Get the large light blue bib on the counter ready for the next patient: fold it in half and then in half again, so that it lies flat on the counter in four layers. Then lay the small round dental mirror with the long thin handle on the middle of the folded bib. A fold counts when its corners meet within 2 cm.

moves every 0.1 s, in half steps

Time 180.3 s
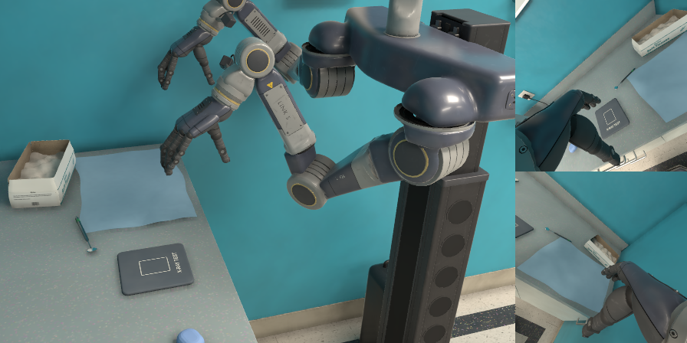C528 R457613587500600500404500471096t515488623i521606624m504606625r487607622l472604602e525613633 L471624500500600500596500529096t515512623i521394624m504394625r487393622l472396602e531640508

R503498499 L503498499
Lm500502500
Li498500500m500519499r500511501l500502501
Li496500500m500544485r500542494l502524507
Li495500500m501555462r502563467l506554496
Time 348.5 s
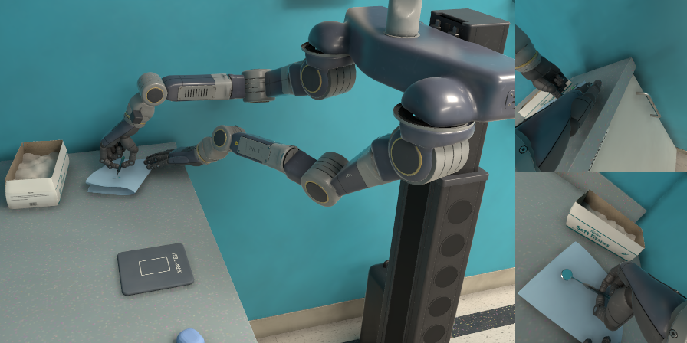C528 R411671581509599494400509498000t518535606i519555608m507544564r490542557l478541552e502625619 L449683589477596516586528457030t556396574i526356597m505347602r482355597l460379588e540641513

R504498501 L502506501
L503504499
L503504499
Ll500498497
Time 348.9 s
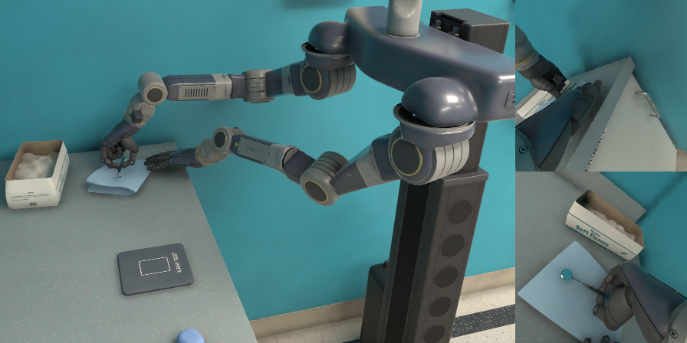C528 R411671581509599495400509498000t518535606i519555608m507544564r490542557l478541552e503625619 L449684589476596516586528457031t556396574i526356597m504346601r482355597l460379588e539641513

L503502497
Lm500502502r500501501l500501501
Ll499498497
R501494498 Lr500501502
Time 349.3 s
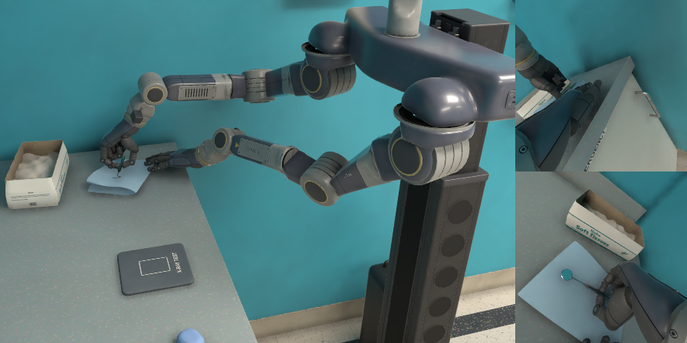C528 R411671581509599495400509498000t518535606i519555608m507544564r490542557l478541552e503625619 L449685589476596516586528457031t556396574i526356597m505346600r483355596l461381590e539641513

R499480502e497488503 Lm499502503
R497464508503496503500e495476507 Lm499503503l500497496
R489450517509492505500e493470508 Lm500503504r500502502
R481446529512490507500e490470505 Lm500503504
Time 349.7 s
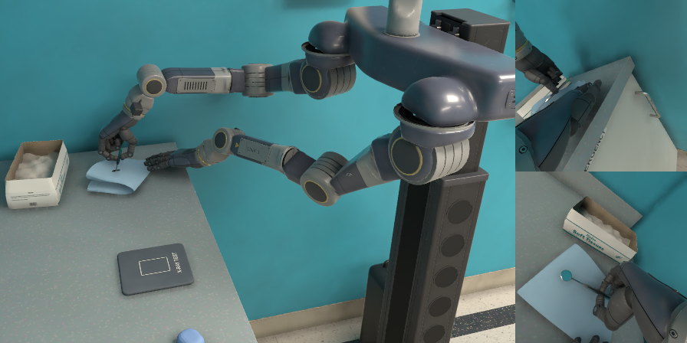C528 R409664583507600498400507496000t518535606i519555608m507544564r490542557l478541552e502621621 L449685589476596516586529457031t556396574i526356597m504346601r483355597l461379588e539641513

R472454541516488508500e489470502 Lm500503504
R468466546518488509500e489474500 Lr499502502
R472476541517490511500e491480501
R480482531514492509500e494490500 Lm500503503
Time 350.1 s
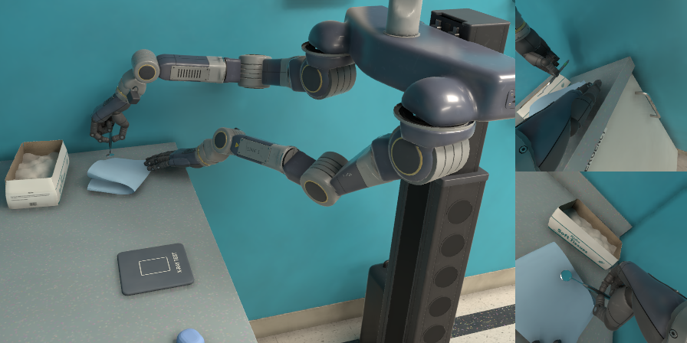C528 R402657593500599511401501487000t518535606i519555608m507544564r490542557l478541552e500615621 L449684589476596516586529457030t556396574i526356597m504346602r482355598l461379588e539641513

R489490517507496505500e496496499
Lm500504503r500501501
hold
hold
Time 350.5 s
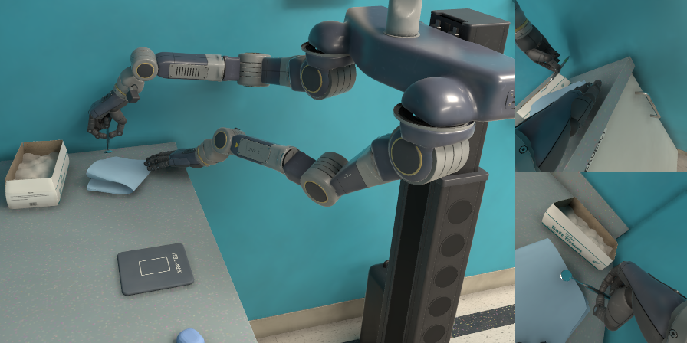C528 R400656596498599514401500486000t518535606i519555608m507544564r490542557l478541552e499614621 L449684589476596516586529457030t556396574i526356597m504347601r482355598l461379588e539641513

Lm500503504
R505498498
R511500487494502498500
R518506475488506493500
